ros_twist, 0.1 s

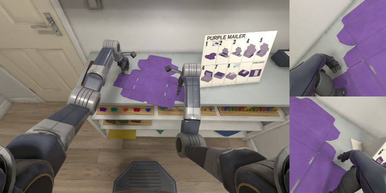R 582 -216 839, -8 3 -100, 93 -36 -9, 96, tips 15 -12 123, 23 106 124, 6 106 125, -10 41 66, -21 39 59. L 711 133 840, -18 4 -98, -97 18 19, 47, tips 15 -16 124, 24 -78 125, 6 -77 125, -10 -40 66, -22 -39 60. Base. Head 0 55. Camera 107 -1 1415, 57 0 -82, 0 -100 0

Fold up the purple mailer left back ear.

right_twist: {linear: {x: -0.001, y: 0.000, z: -0.005}, angular: {x: 0.00, y: 0.00, z: 0.00}}
right_gripper: {position: 0.096}
right_thumb: {thumb_x: 0.000, thumb_y: 0.000, thumb_z: 0.000}
right_index: {index_x: 0.000, index_y: 0.000, index_z: 0.000}
right_middle: {middle_x: 0.000, middle_y: 0.000, middle_z: 0.000}
right_ring: {ring_x: 0.000, ring_y: 0.000, ring_z: 0.000}
right_little: {little_x: 0.000, little_y: 0.000, little_z: 0.000}
left_twist: {linear: {x: -0.001, y: 0.003, z: -0.004}, angular: {x: 0.00, y: 0.00, z: 0.00}}
left_gripper: {position: 0.047}
left_thumb: {thumb_x: 0.000, thumb_y: 0.000, thumb_z: 0.000}
left_index: {index_x: 0.000, index_y: 0.000, index_z: 0.000}
left_middle: {middle_x: 0.000, middle_y: 0.000, middle_z: 0.000}
left_ring: {ring_x: 0.000, ring_y: 0.000, ring_z: 0.000}
left_little: {little_x: 0.000, little_y: 0.000, little_z: 0.000}
cmd_vel: {linear: {x: 0.000, y: 0.000}, angular: {z: 0.00}}
head: {pan: 0.00, tilt: 0.00}
